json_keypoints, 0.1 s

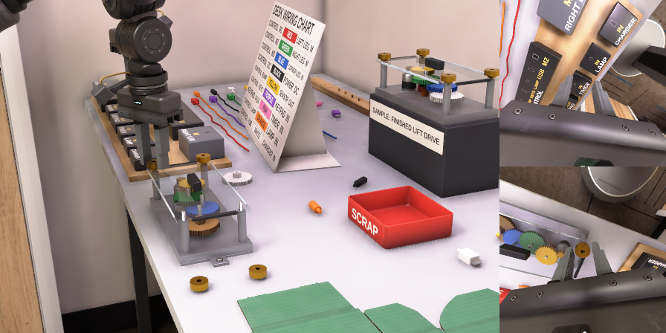R 401 -121 890, 0 0 -100, -56 83 0, 32. L 433 192 953, 0 0 -100, -94 -33 0, 35. Base. Camera 251 -1207 1272, 27 90 -35, 95 -30 -3
{"right": {"points": [400.9, -120.9, 1010.5, 415.6, -142.3, 890.5, 386.6, -99.7, 890.4]}, "left": {"points": [433.5, 192.1, 1073.1, 407.5, 182.8, 953.1, 459.5, 200.8, 953.1]}, "base": [0.0, 0.0, 0.000]}

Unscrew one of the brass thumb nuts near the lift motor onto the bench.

{"right": {"points": [401.5, -119.8, 1010.3, 404.2, -145.7, 890.4, 399.0, -94.4, 890.3]}, "left": {"points": [433.5, 192.0, 1073.5, 407.6, 182.7, 953.6, 459.5, 200.7, 953.5]}, "base": [-0.1, 0.0, 0.000]}
